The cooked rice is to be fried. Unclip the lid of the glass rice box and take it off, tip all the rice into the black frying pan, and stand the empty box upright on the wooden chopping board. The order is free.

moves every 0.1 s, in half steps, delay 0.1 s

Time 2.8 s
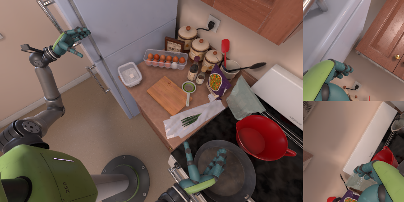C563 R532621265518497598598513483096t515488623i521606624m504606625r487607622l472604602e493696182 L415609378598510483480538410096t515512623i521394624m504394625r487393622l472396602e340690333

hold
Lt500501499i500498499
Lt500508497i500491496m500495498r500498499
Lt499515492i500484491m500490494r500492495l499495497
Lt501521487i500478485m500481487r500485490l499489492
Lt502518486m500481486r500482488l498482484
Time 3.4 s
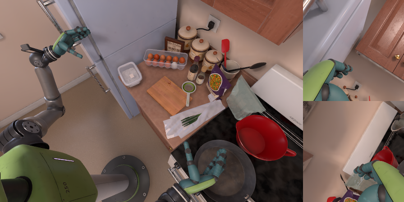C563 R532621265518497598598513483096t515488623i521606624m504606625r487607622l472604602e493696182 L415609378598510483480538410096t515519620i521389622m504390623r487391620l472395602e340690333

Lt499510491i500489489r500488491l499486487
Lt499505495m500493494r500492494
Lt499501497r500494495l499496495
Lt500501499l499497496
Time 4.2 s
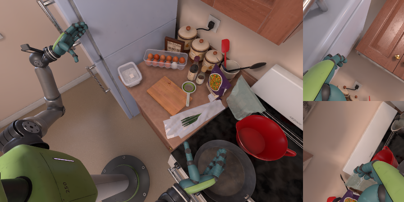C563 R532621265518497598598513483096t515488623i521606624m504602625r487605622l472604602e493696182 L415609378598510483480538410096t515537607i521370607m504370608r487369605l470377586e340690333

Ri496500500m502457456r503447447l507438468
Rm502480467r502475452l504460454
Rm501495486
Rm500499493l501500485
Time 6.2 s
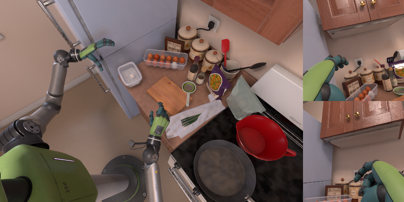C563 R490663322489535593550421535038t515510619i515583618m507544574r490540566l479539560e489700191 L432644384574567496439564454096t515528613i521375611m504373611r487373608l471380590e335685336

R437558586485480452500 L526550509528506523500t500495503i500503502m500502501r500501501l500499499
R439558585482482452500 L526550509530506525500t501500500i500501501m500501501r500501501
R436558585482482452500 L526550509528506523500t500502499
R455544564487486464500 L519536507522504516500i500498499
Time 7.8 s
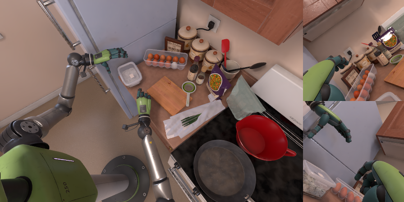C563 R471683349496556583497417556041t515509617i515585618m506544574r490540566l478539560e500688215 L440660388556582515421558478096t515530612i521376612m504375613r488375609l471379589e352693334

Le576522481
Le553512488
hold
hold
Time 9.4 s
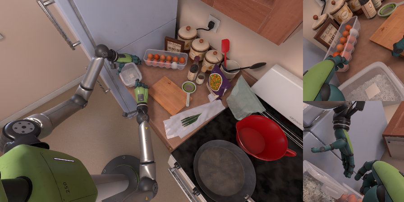C563 R465688370494550586496413550041t515509617i515585618m506544574r490540566l478539560e480694233 L450684398500600500410500456096t515533610i521374610m504374612r488373608l470378587e377684344

L500502500t500498502i500502502m500502502r500502502l500501502
R492502507 L499514498t500495503i500502501m500501500
R488504513 L499528498t500498502m500502502l501502502
R485506516 L497536500t500498501i500501501m500501501r500502502l501502502
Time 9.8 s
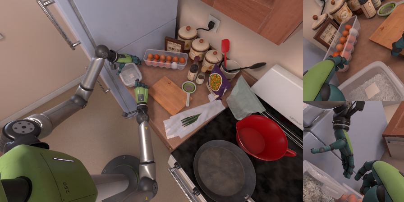C563 R465688371494550586496413550041t515509617i515585618m506544574r490540566l478539560e479694234 L450685398500600500410500456096t515531612i521375611m504375613r488374609l470379588e376684344

R485506516 L497538500t500494503i500504502m500503501r500504503l501503503
R483504517 L497536500t500498501i500503503m500504503
R486504517 L496534498t501500500i501500500m500501500r500504503l501503503
L497522500t500499501i500499500m500500501r500503502
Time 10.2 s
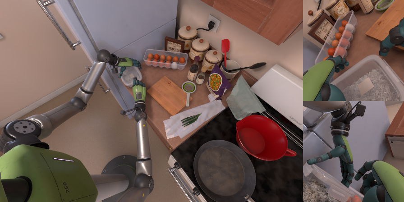C563 R462689375493550586496413550041t515509617i515585618m506544574r490540566l478539560e475695237 L449693398500600500410500456096t515528613i521379613m504378614r488378612l471382591e374688341

R498502504
Ll500501501
hold
R500500500
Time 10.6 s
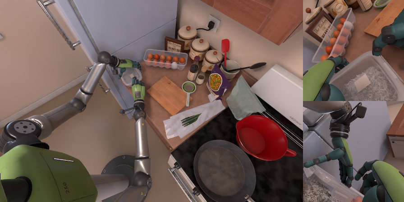C563 R461690376494550586496413550041t515509617i515585618m506544574r490540566l478539560e473695239 L449695397499600500410499456096t516529613i521378613m504378615r488380613l472384593e373688340

hold
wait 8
Re507496499
Re510496499
Re513494499
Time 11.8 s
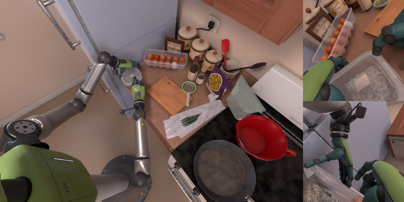C563 R461690376494550586496414550041t515509617i515585618m506544574r490540566l478539560e473695239 L449695397499600500410499456096t516529613i521378613m504378615r488380613l472384593e373688340

Re516492500
Re523488502
Re535478504
Re548466506
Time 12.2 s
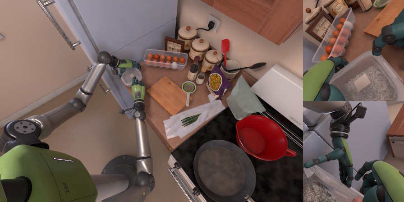C563 R461690376494550586496413550041t515509617i515585618m506544574r490540566l478539560e477693239 L449695397499600500410499456096t516529613i521378613m504378615r488380613l472384593e373688340

Re553458509
Re554450514
R501500502e550446518
R501502504e536452519
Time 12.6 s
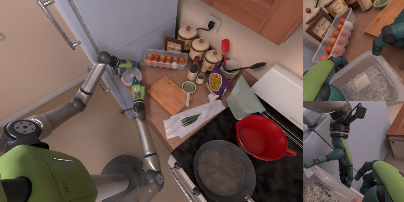C563 R461690376494550586496413550041t515509617i515585618m506544574r490540566l478539560e488684241 L449695397499600500410499456096t516529613i521378613m504378615r488380613l472384593e373688340

R499506508e516468518
R492508518e496482522
R484506530
R482504537
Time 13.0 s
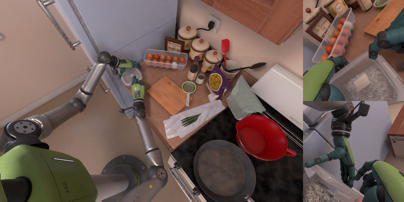C563 R460691379494550586496413550041t515509617i515585618m506544574r490540566l478539560e492676245 L449695397499600500410499456096t516529613i521378613m504378615r488380613l472384593e373688340

R483502536
R490498525
R494490511e498486513
R498486501e508486503
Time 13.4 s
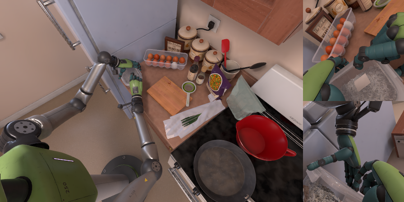C563 R457691385494550586496414550041t515508617i515585618m506544574r490540566l478539560e486675252 L449695397499600500410499456096t516529613i521378613m504378615r487380613l472384593e373688340

R502484499
R502486496
R505488490
R508490485
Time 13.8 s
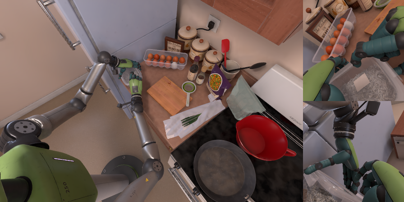C563 R457688384494550586496413550044t515506618i515585618m506544574r490540566l478539560e488673252 L449695398499600500410499456096t515529613i521378613m504378615r488379613l472384593e373688340

R511492482t500503499
R510492484t500503499 Lt500497502i500503502m500503502
R510492484t500502500 Lt499494503i500504502l500502502
R511490480 Lt499493504m500503502
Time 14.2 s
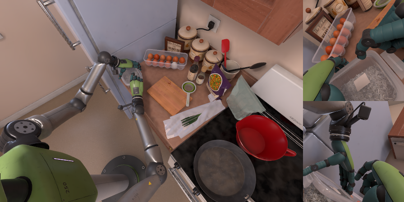C563 R459686381494550586496413550041t515509617i515585618m506544574r490540566l478539560e491673248 L449695398499600500410499456096t516528614i521378613m504378616r487379613l472384594e373688340

R516490470t500499500 Lt499492504i500504502r500502501
R515494471t500499500 Lt499491505m500503501r500503501
R508498485 Lt499490505i500505503
Lt499489505
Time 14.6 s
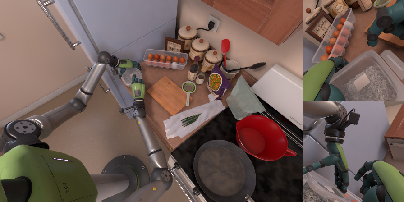C563 R462684375494550586496413550041t515508617i515585618m506544574r490540566l478539560e496673243 L449695398499600500410499456096t515528614i521379614m504379616r487379613l472386595e373688340

Lt500488505i500506503m500503501
Lt499487506m500504501r501503501
R511500482e518496484 Lt499487506i500507503
R534500441e547494448 Lt499486506
R550500408497500500500e567490415 Lt499485507i500508504
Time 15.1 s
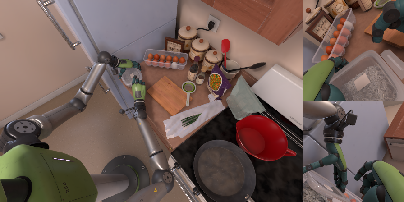C563 R463684372494550586496414550041t515508617i515586618m506544574r490540566l478539560e498673241 L449695398499600500410499456096t516527614i521379614m504379616r488380613l472386595e373688340

R553500393494500500500e569484403 Lt499484507i500508504m500505501
R547498393494502500500e563476402 L502504499502490499500t499483507i500509504r500504502
R546498391492502499500e558468399 L507504496500472500500t499482507
R536498410492500499500e543472415 L512504495499458498500t501481508i499510504m500506502
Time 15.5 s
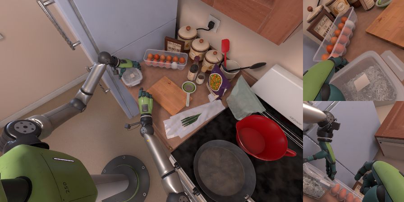C563 R474684348495553584497415553041t515508617i515585618m506544574r490540566l478539560e512669222 L449695397499600500413499451096t513527614i521379614m504379616r488379613l472386595e373689340

R517498453e520484456 L515504492502454499500t504480508r500505502
R504500489 L513506494502452499500
L513506494502452499500t505478509i499511505m500507502r500506503
L515506492500452500500
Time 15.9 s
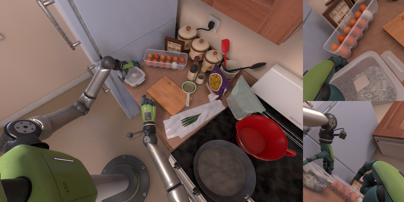C563 R477684339495556583496417556041t515508617i515585618m506544574r490540566l478539560e518665210 L451695396500600500434500425096t513527614i521379614m504379616r488379613l472386595e378692336

R501500502 L515506492500452500500
L513506494502450499500
L513506494501452502500
L513506494501452502500
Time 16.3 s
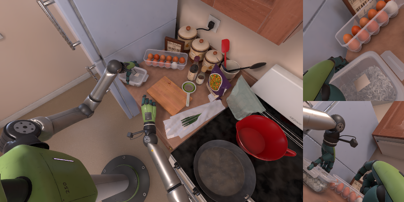C563 R477684339495556583496417556041t515508617i515585618m506544574r490540566l478539560e518665210 L454695395500600499464499407096t514527615i521380614m504380616r487380613l472386595e385693333

L514508495500452500500
L512508495500452500500
L512508495501450502500
L510508494501460502500t503477508m499507502r500507503
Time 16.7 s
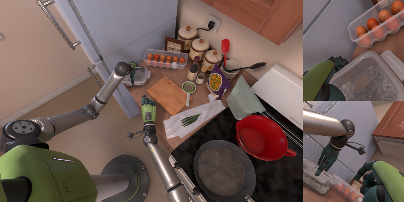C563 R477684339495556583497417556041t515508617i515585618m506544574r490540566l478539560e518665210 L457695394500600499498499400096t515527615i521380614m504380616r487380613l472386595e394692330

L506508498501480502500
hold
L500506500500496500500
hold
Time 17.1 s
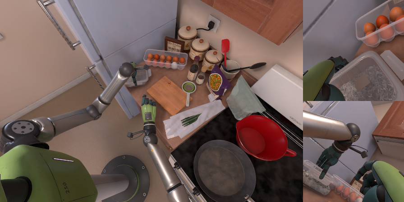C563 R477684339495556583496417556041t515508617i515585618m506544574r490540566l478539560e518665210 L458695393500600500511500401096t515526614i521379614m504380616r487380613l472386595e399691329

hold
Lt503484507i500508504m500505502r501506503
Lt502488506i500506503m500504502r501505502
Lt502491504i500505502m500503501
Lt502494503i499503502m500503501
L500500500t502496502i499502501m500502500r500505502
L500482500t502497501r500504502
L501466502t501492504i500505503m500504501r500505502
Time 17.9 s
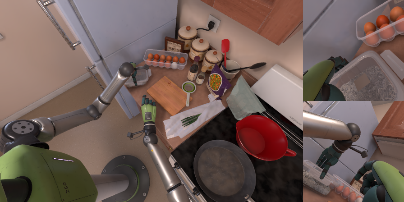C563 R477684339495556583497417556041t515508617i515585618m506544574r490540566l478539560e518665210 L458695393500600499512499401096t517527615i520378614m504379616r487380613l472386595e399690329

L501458502t499484507i500509504m500506502r501506503
L499470498500512500500t499477508i500512505m500507503r500501501l500498498
L499482498500538500500t499482506
L499492498500558500500t499510496i501494498m500496500r500495498l500498498
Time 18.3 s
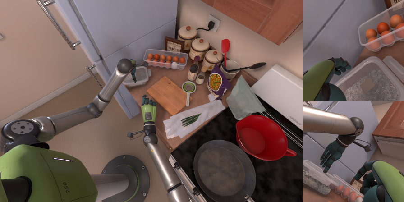C563 R477684339495556583497417556041t515508617i515585618m506544574r490540566l478539560e518665210 L458687393500600500504500400096t516508622i520389619m504386618r488385616l472386595e401688331

L497498500500566500500t499520493i501491497
R494500508 L496498498502566499500
R480502526503500500500 L497496497502566499500
R470504542 L499498498500566500500t500502499m500501500r500501500
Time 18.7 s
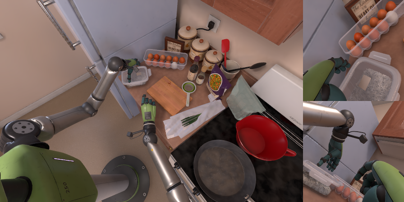C563 R476684341495556583497417556041t515508617i515585618m506544574r490540566l478539560e517666211 L457687393500600500457500410096t515524617i521382616m504381618r488380614l472386595e392690333

R469506546503500500500e477516549 L497498500499566498500m500501500
R467506545504500502500e475514548 L497498500499566498500
R466506543506500500500 L496498498499566498500
R467506545 L499496498500566497500
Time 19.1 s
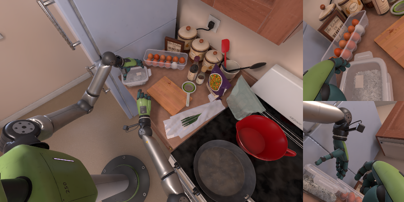C563 R469685351494553584497415553041t515508617i515585618m506544574r490540566l478539560e513669221 L457686392499600500419499442096t515524616i521382616m504382618r488381614l472386595e385689338

R467504545503498500500 L499496498502566499500
R467504545503498500500e469512543 L499498498500566500500
R469506543504500499500e466510543 L496498498499566498500
R474504534e472510532 L497498500499552498500
